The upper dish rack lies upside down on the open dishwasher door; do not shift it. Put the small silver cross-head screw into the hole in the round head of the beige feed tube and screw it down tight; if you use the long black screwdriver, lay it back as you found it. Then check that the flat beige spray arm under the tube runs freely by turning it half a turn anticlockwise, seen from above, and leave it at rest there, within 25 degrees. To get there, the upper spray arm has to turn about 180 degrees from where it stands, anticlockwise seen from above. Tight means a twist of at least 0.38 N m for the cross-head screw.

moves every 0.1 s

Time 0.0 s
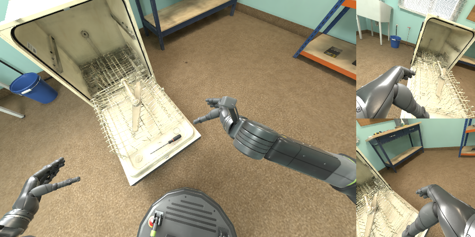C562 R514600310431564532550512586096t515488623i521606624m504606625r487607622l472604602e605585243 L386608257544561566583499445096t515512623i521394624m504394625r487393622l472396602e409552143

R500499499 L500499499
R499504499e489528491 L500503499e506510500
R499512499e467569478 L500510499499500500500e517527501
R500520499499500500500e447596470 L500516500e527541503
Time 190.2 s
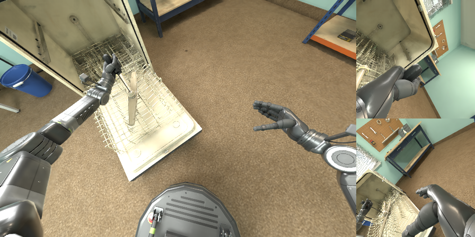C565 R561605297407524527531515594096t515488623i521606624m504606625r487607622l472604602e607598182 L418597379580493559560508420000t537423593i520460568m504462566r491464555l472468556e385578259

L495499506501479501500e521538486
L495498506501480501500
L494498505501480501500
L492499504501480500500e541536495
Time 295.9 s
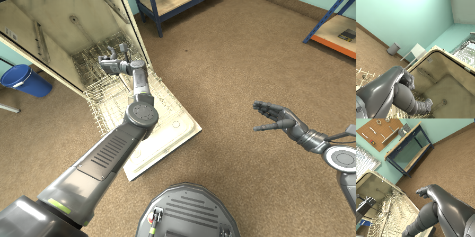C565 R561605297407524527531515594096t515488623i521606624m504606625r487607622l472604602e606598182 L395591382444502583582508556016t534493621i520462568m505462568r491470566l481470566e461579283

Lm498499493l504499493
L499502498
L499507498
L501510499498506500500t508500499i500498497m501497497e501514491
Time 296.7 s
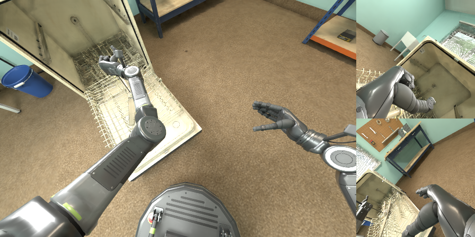C565 R561605297407524527531515594096t515488623i521606624m504606625r487607622l472604602e606598183 L399592385471503596596507528018t542493620i520460567m507461568r491469566l482471564e465590275

L517506499500540501500i499499493m499499493
L517505496501542502500e486527479
L516505493501543502500e455539474
L515505491501544501500e418549466
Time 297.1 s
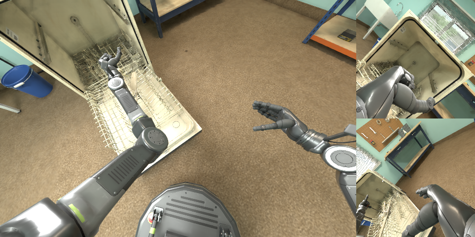C565 R561605297407524527531515594096t515488623i521606624m504606625r487607622l472604602e606598183 L408592385525503597596508475018t542493620i519460567m506461567r491469566l482471564e462598268

L516507489500545501500e394540465
L516509486499547501500e399518476
L515509483500546502500e421494495
L511508481501546501500e441478513
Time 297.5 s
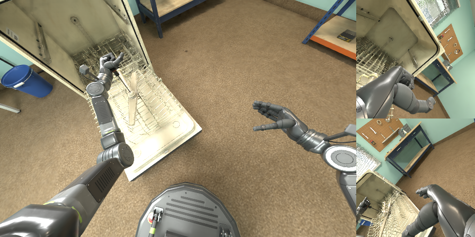C565 R561605297407524527531515594096t515488623i521606624m504606625r487607622l472604602e606598183 L417592380575504566565507425018t542493620i519460567m506461567r491469566l482471564e427606260

L507508482502543501500e456469524
L503508483502536500500e466464529
L502508485501531500500i502498496m499498495e472459531
L501508486501527500500m498498495e477455531
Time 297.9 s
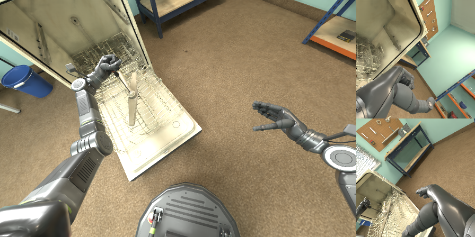C565 R561605297407524527531515594096t515488623i521606624m504606625r487607622l472604602e606599184 L420593373597504523522507403018t542493620i520460567m506461568r491469566l482471564e413594269

L500508490502518500500i503499495m497499493
Li502500493m497500491
Li501500492
Li499500492m499500491
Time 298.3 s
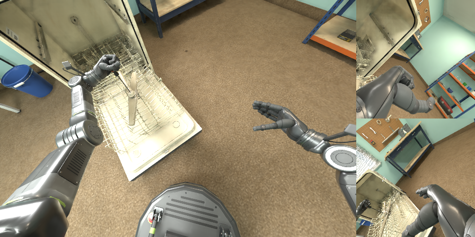C565 R561605297407524527531515594096t515488623i521606624m504606625r487607622l472604602e606598183 L421592370600503509509508401018t542493620i522459567m504461568r492470566l482471564e409586274

Li499500498m501500498r499500499l503499497
Li501502504m500500507r500499509l502497509
Li502502504m500499508r500498510
L500506496i502502504m499498509r499498510l502496509
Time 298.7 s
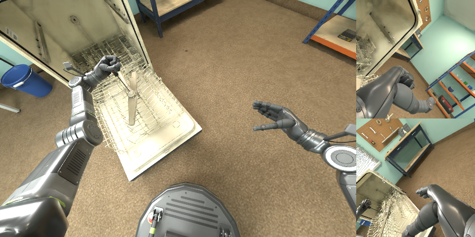C565 R561605297407524527531515594096t515488623i521606624m504606625r487607622l472604602e607598183 L421594369600505508508507401017t542493620i522461571m504461573r492468573l482470571e409585273

Lt500501500i501503503m500501506r500501505l502498506
Lt499500500i500503502m500504502r500503502l503500503
Li499503502m500505500r500504501l503501502
R500500499 L501499499t500499500i498503502m501504500r500502503l502499504
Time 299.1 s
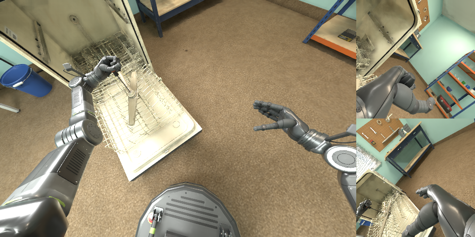C565 R561604297407524527531515594096t515488623i521606624m504606625r487607622l472604602e607598182 L421594369600504507507509401014t542493620i523464574m504464579r492470579l482470577e409585274

Li497502503m501502501r499501503l501497506
Li498502503m501501501r499500502
Li499502504l501497503
Li499501503
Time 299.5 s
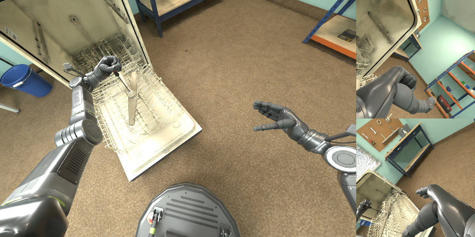C565 R561604296407524527531515594096t515488623i521606624m504606625r487607622l472604602e607598182 L421594369600503507507509401011t542493620i520467578m505466580r491470583l480468582e409585274

hold
hold
L499499503500490500500
L499497507500481500500
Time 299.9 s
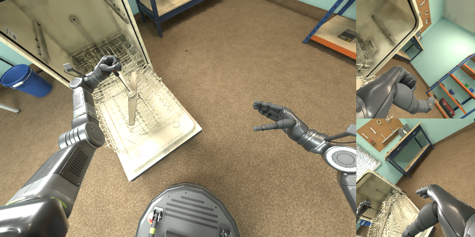C565 R561605297407524527531515594096t515488623i521606624m504606625r487607622l472604602e607598182 L420594370599504515515509402011t542493620i519468580m505466580r491470583l480467583e410587272

L499497508500476500500
L498495510500473500500
L494497512500465500500
L490497514500458499500
